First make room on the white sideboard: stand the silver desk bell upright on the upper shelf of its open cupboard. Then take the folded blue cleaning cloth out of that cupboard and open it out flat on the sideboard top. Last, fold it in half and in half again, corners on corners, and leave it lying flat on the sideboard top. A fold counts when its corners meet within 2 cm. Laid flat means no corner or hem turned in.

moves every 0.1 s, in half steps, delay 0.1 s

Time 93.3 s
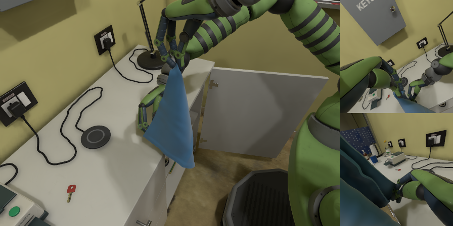C545 R493626354519569431404500474000t515558643i523548639m505548636e588553432 L505562355484598507590518459000t511470646i524460643m505454645e591515260

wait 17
Rt499468503i501511505m501509508
Ri501508505m501505505
Rt499462503i500514505m501512506
Rt499461503i501520504m501519507
Rt498453502i502523504m501526508
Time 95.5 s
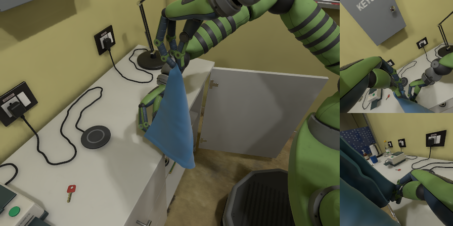C545 R493626354519569431404500474000t515556644i523546640m505546636e588553432 L505562355484598507590518459000t511470646i524460643m505454645e591515260

Ri500529505m501525508
Rt498451503i500528505m501522507
Ri500523505
Rt497450503i500523505
Rt498449503
hold
Rt497450503
Rt499449503
Rt497450503
Rt499449503
